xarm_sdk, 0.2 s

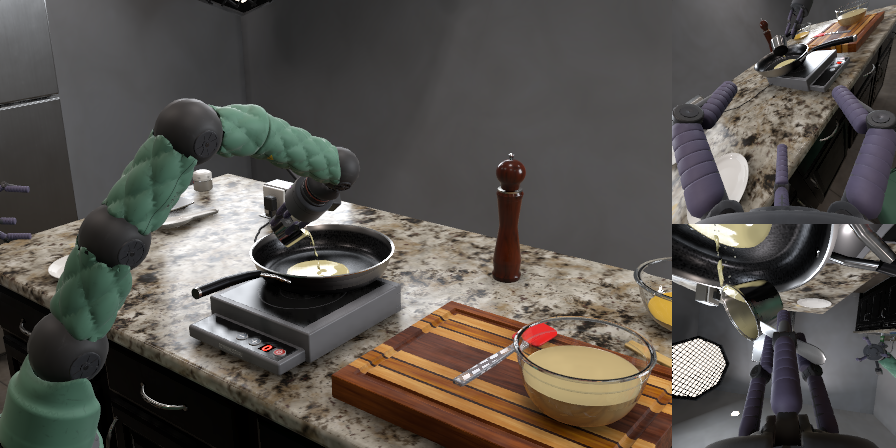R 480 -516 225, 64 43 -63, -76 39 -52, 27. L 535 17 251, -3 -100 -7, -99 2 14, 102. Camera -1085 -531 784, 94 -5 -34, -7 -100 -3
right.set_servo_cartesian([480.5, -516.3, 225.2, -140.7, 35.6, -91.5])
right.set_gripper_position(225)
left.set_servo_cartesian([535.3, 17.2, 250.8, 116.7, -80.8, -28.2])
left.set_gripper_position(850)

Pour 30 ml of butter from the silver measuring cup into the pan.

right.set_servo_cartesian([480.5, -516.2, 225.4, -140.5, 35.6, -91.4])
right.set_gripper_position(0)
left.set_servo_cartesian([535.3, 17.3, 250.8, 116.7, -80.9, -28.2])
